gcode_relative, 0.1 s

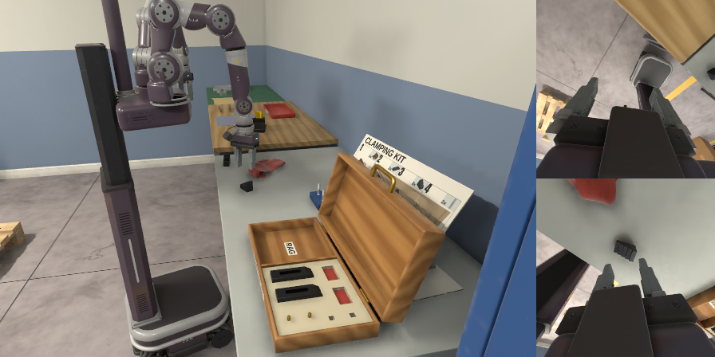R 293 -252 104, -1 0 -100, 61 -79 -1, 47. L 244 413 253, 0 1 -100, 18 -98 0, 94. Base. Camera -140 -1362 572, 39 83 -40, 90 -43 -1

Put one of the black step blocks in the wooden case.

T1 G91 G1 X1.6 Y19.4 Z-0.9 A0.0 B0.0 C1.8 S46.6
T2 G91 G1 X0.0 Y-0.8 Z0.3
